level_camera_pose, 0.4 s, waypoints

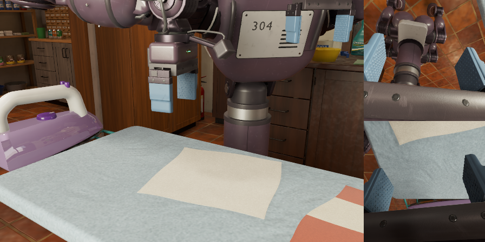R -13 145 598, 0 100 -1, -42 0 -91, 94. L 271 40 683, 0 100 0, -99 0 -16, 94. Camera 1145, 0 30 95, 100 1 0
R497536399500600499458500409094 L568510421500600500401500484094

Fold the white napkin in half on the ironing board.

R512546398500600498459498409070
